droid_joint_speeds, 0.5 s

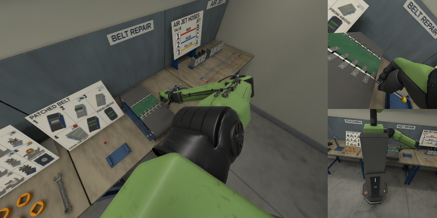R joints -38 68 104 -31 77, 377 -484 111, 15 -11 -98, 94 -29 18, 0, tips 15 40 125, 24 54 126, 7 56 125, -10 43 55. Torso joints 803. Base. Head -56 56. Camera 90 -60 766, 31 -46 -83, -83 -56 0

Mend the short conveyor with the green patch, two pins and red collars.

[0.00, 0.00, 0.00, 0.00, 0.00, 0.83, -0.001, -0.038, 0.007, 0.002, 0.028, 0.004, 0.002, 0.026, 0.005, 0.000, -0.002, 0.004, 0.000, 0.000, 0.000, 0.000, 0.00, 0.00]
